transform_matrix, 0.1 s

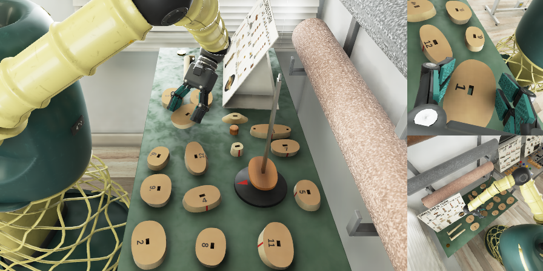R 446 180 69, -28 -66 -70, -92 39 0, 76. Base. Camera 678 -607 698, -16 73 -66, 98 22 1
matrix: -0.273 -0.920 -0.280 0.446 -0.643 0.391 -0.658 0.180 0.715 0.000 -0.699 0.069; gripper: 0.076
base: 0.000 0.000 0.000

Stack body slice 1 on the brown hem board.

matrix: -0.340 -0.874 -0.346 0.452 -0.605 0.485 -0.631 0.165 0.720 -0.005 -0.694 0.117; gripper: 0.065
